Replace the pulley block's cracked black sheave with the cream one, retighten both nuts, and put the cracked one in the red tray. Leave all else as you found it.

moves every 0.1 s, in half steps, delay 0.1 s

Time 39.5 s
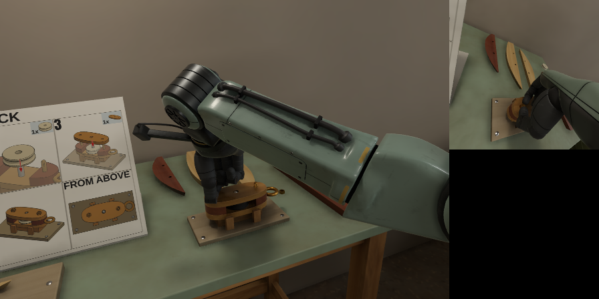C521 R491575380500600501526500597000t522541629i525568631m508553589r487548579e557533301

R498502501499470498500t501505497i501495497m500500497r500501498
R499502503500446500500t501505498r500501497
R498502504500434500500m500500498
R498502504500432500500t500506498i501494498m500500498r500500498
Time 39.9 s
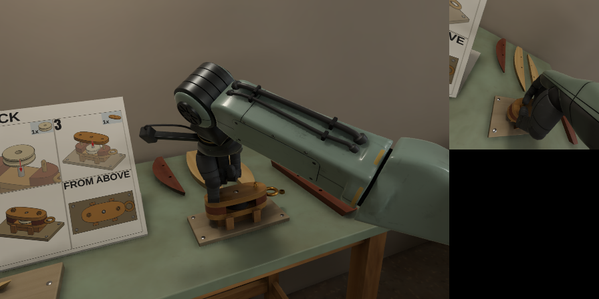C521 R491575380500600500504500600000t522541629i525568631m508553587r487549577e561536299

R498502504501432502500i501493497m500500498r500500498
R498502504501432502500t500507497m500500498
R497502502500434500500
R498502501500436500500t501509496i502492496m500500498r500500499
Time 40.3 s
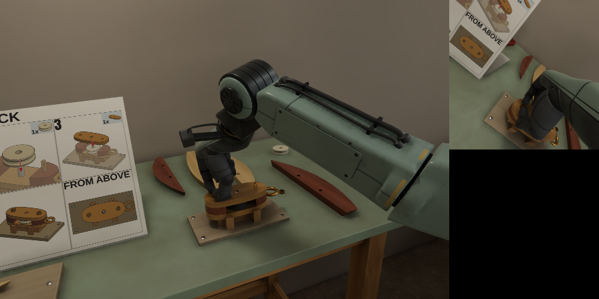C521 R490575381500600500453500588000t522541629i524567631m508553585r487549575e569539299

R498502501498442501500
R498502501499466503500t501510496i502491495m500500498r500501498
R500502500501488502500
R500502500500498500500t501511495i501490494
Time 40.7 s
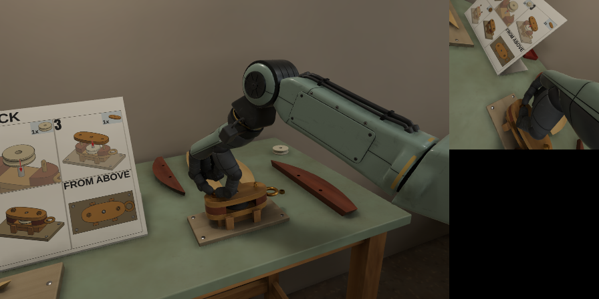C521 R490575381500600500423500564000t522541629i525567631m508553583r487549574e571538303

hold
Rt501509496i501492495m500500499r500500499
Rt501503499i501497499r500500499
Rt501500500i501500500m500500501r500500501
Rt500499500i500501500m500500501r500500501
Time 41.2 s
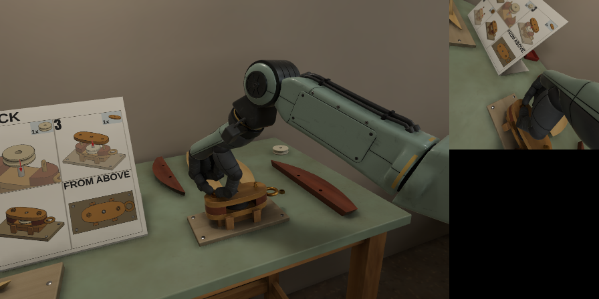C521 R490575381500600500422500563000t522541629i525567631m508553581r487550572e571538303

Rt500498500
Ri500502500
Rt500496500i500504500
Rt500494500i499508500m500500502r500499502
Rt500496500m500499505r500499504
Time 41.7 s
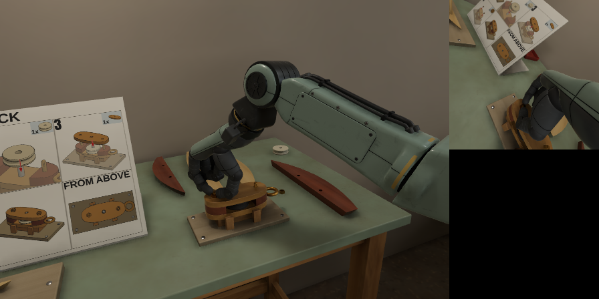C521 R490575381500600500422500563004t522539629i525570631m508553582r487550573e571538303

Rt500499500m500499505r500499505
R499500498t500501500m499500504r500499504
R492500491m499500503
R486500483t500501500r500500502
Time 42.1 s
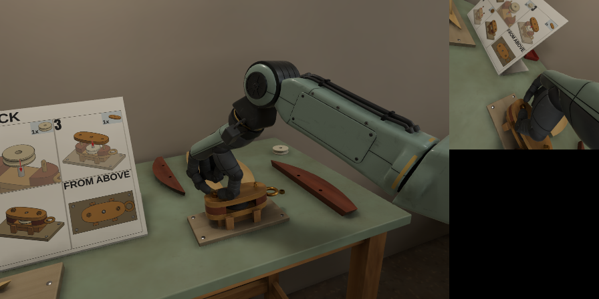C521 R490575381500600500422500563010t522536629i524576631m508552587r487549578e571538303

R482498492m500500501
R481498506
R494500515
R512502516
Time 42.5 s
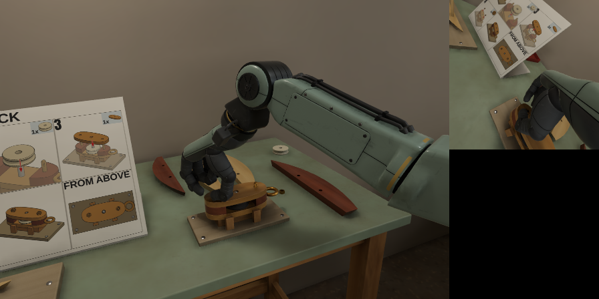C521 R486575380500600500422500563009t522536629i524577631m508552589r487549580e570537303

R516500521
R519500521t496501499
R533502509t494502499
R543502494t493504498
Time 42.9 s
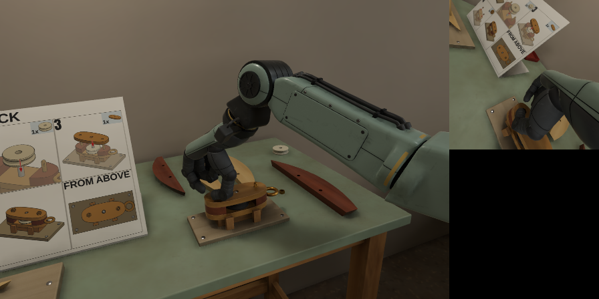C521 R488575382500600500422500563012t527533630i524577631m508552589r487549580e570537304

R524502482t498502499i500499499
R495498480t501500500
R484498479
R478500478
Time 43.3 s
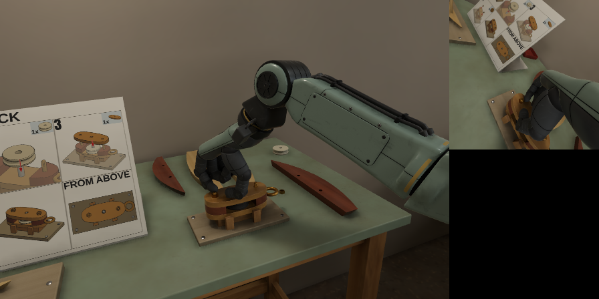C521 R493575380500600500423499563009t521537628i523578631m508552589r487549580e574539301

R470502496
R463502516i500497499
R481498522i500499500
R506500519
